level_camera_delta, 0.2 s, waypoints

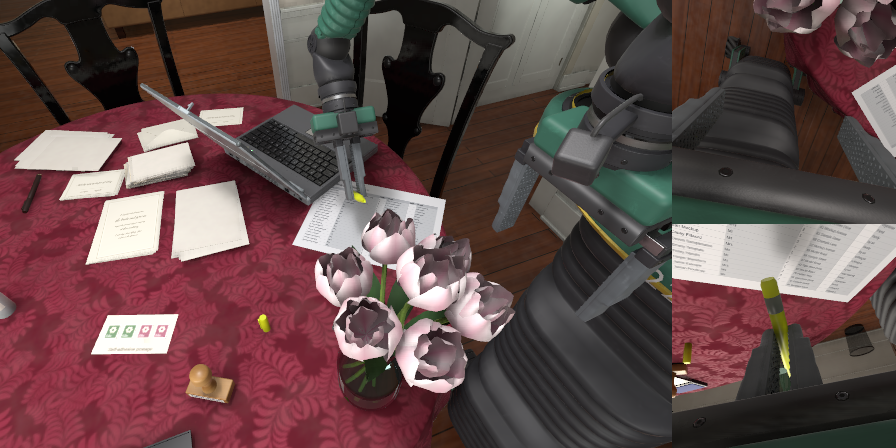R 24 474 498, 17 74 -65, 97 0 24, 11. L 209 318 229, 0 100 0, -40 0 92, 110. Camera 590, -2 75 66, 100 2 0

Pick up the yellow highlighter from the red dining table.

R513502535488501497495 L500500500500500500500
